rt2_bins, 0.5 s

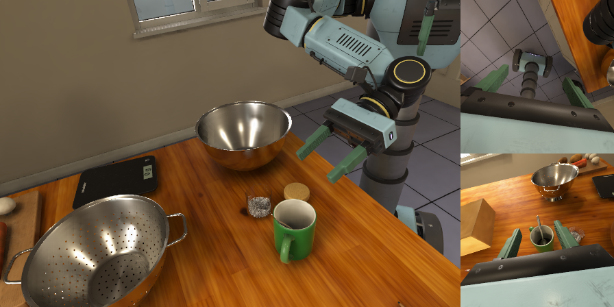R 628 -203 193, 70 -57 -44, -63 -78 1, 66. L 360 9 308, 0 0 -100, 0 -100 0, 110. Camera 1035 -167 511, -73 -36 -58, -37 92 -11

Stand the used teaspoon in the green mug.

1 128 128 128 128 128 128 102 128 128 128 128 128 128 0
